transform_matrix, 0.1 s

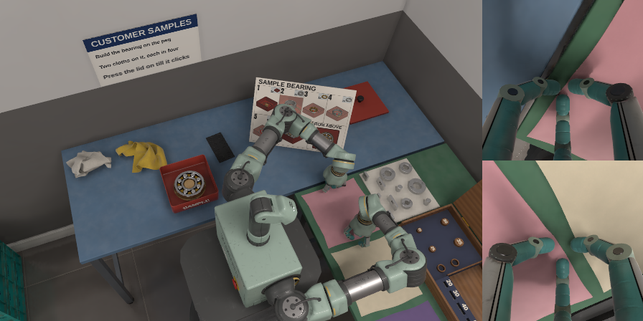R 463 -7 14, 0 -11 -99, -88 -48 5, 24, tips 0 -20 144, 18 10 144, -17 10 144. L 470 244 13, 0 10 -100, 86 -50 -5, 11, tips 0 16 143, 11 -6 142, -11 -6 142. Base. Camera -200 -418 1560, 20 50 -84, 93 -36 1
right matrix: 0.483 -0.875 0.001 0.463 -0.870 -0.481 -0.106 -0.007 0.093 0.050 -0.994 0.014; gripper: 0.024; thumb: 0.000 -0.020 0.144; index: 0.018 0.010 0.144; middle: -0.017 0.010 0.144
left matrix: 0.507 0.862 -0.002 0.470 0.858 -0.505 0.099 0.244 0.084 -0.052 -0.995 0.013; gripper: 0.011; thumb: 0.000 0.016 0.143; index: 0.011 -0.006 0.142; middle: -0.011 -0.006 0.142
base: 0.000 0.000 0.000

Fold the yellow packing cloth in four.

right matrix: 0.485 -0.875 0.000 0.462 -0.870 -0.482 -0.106 -0.005 0.093 0.051 -0.994 0.010; gripper: 0.022; thumb: 0.000 -0.019 0.145; index: 0.013 0.007 0.144; middle: -0.013 0.007 0.144
left matrix: 0.507 0.862 -0.002 0.470 0.858 -0.505 0.099 0.243 0.084 -0.052 -0.995 0.009; gripper: 0.029; thumb: 0.000 0.022 0.146; index: 0.020 -0.012 0.147; middle: -0.020 -0.012 0.147
